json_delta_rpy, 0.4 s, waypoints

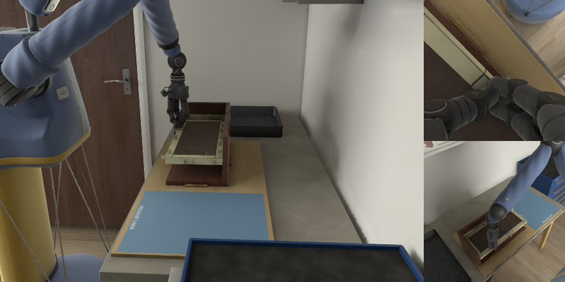R 566 135 147, 0 0 -100, -69 73 0, 0, tips 0 -7 175, 15 3 176, -15 4 176. Base. Camera 815 -1462 649, -6 94 -34, 100 7 0

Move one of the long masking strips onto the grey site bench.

{"arm": {"position": {"x": -0.3, "y": 3.3, "z": 9.2}, "rotation": {"roll": 0.1, "pitch": 0.0, "yaw": 0.0}, "thumb": {"thumb_x": 0.0, "thumb_y": 19.5, "thumb_z": -10.8}, "index": {"index_x": 0.0, "index_y": -12.4, "index_z": -6.4}, "middle": {"middle_x": 0.0, "middle_y": -13.8, "middle_z": -6.5}}, "base": {"forward": -0.1, "left": 0.0, "turn_left": 0.0}}
